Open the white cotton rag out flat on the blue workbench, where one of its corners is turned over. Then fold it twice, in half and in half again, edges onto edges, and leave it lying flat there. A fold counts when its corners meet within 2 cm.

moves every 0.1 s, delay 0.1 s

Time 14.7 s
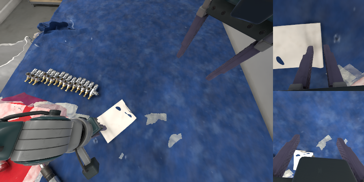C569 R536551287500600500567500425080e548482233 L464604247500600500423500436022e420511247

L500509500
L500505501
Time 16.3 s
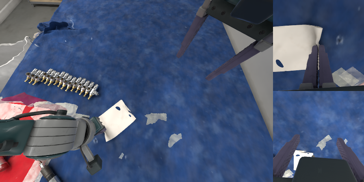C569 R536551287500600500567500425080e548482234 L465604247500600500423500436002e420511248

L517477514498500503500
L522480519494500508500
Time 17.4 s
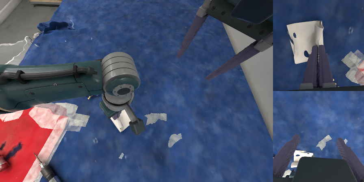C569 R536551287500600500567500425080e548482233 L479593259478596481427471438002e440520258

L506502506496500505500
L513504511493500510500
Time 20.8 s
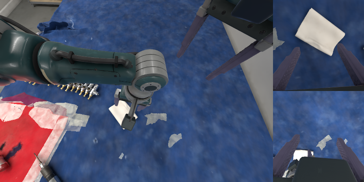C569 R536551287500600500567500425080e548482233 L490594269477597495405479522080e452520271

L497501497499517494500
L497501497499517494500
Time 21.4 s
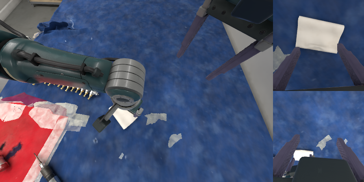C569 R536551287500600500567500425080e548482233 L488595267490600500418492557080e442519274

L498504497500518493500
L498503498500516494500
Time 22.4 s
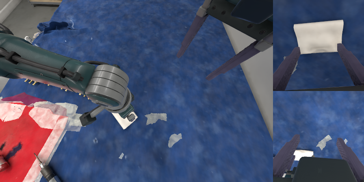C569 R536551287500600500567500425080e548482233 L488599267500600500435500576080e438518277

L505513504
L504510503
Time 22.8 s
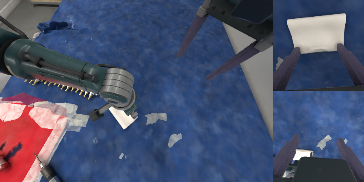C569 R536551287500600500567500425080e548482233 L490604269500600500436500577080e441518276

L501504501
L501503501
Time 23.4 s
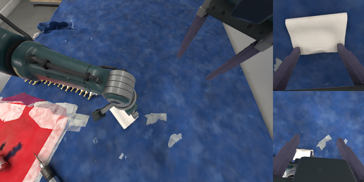C569 R536551287500600500567500425080e548482233 L490604269500600500436500577080e442518277

L487475507
L480475512
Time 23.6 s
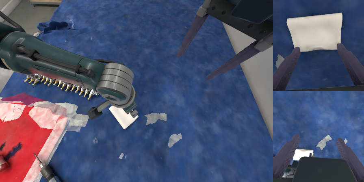C569 R536551287500600500567500425080e548482233 L488598270500600500436500577080e437516280

L475477516
L472481518
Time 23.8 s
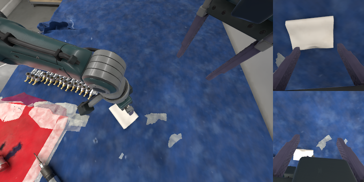C569 R536551287500600500567500425080e548482233 L485594272500600500436500577080e434515282

L472486518
L475489516
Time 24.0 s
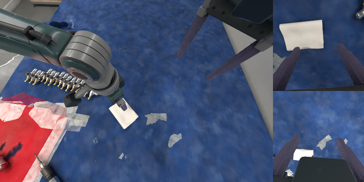C569 R536551287500600500567500425080e548482233 L478589277500600500436500577080e425508287

L480492513
L488496507
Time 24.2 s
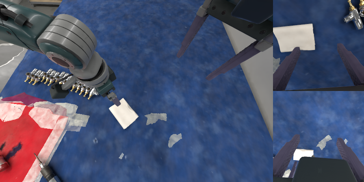C569 R536551287500600500567500425080e548482233 L474587280500600500436500577080e423506288

hold
L500500500
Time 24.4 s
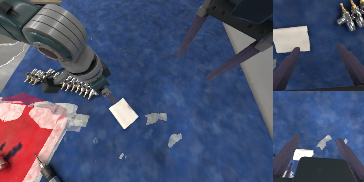C569 R536551287500600500567500425080e548482233 L471586282500600500436500577080e421504290

hold
hold
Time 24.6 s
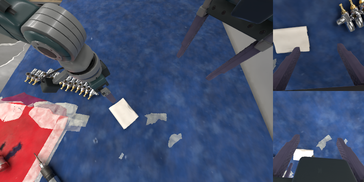C569 R536551287500600500567500425080e548482233 L471586282500600500436500577080e421503290

hold
hold
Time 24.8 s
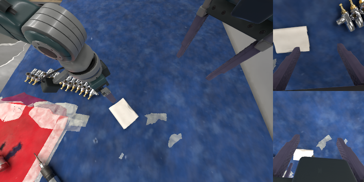C569 R536551287500600500567500425080e548482233 L471586282500600500436500577080e421504290

hold
hold
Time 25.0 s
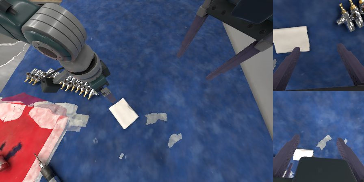C569 R536551287500600500567500425080e548482233 L471586282500600500436500577080e421504290

hold
hold
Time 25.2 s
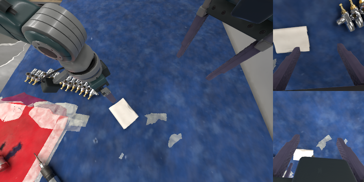C569 R536551287500600500567500425080e548482233 L471586282500600500436500577080e421504290

done
